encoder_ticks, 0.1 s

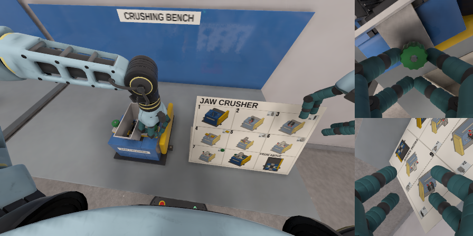R joints 144 81 -109 121 116 -115 15, 331 -333 314, 0 -1 -100, 87 49 0, 36, tips 19 -26 131, 19 26 131, -19 26 131, -19 -26 131. L joints -55 141 67 127 -68 75 46, 349 101 178, 0 0 -100, 83 -55 0, 23, tips 19 20 131, 19 -20 130, -19 -7 127, -19 7 127. Torso joints 637. Camera 128 6 549, 60 5 -80, 9 -100 0
3686,2969,812,3427,3367,738,2218,36,19,-26,131,19,26,131,-19,26,131,-19,-26,131,1427,3653,2805,3491,1273,2897,2569,23,19,20,131,19,-20,130,-19,-7,127,-19,7,127,637

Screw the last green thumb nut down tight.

3686,2968,812,3426,3368,738,2218,37,19,-26,132,19,26,131,-19,26,131,-19,-26,131,1450,3672,2775,3469,1291,2878,2807,28,19,23,131,19,-24,130,-19,-10,127,-19,10,127,637
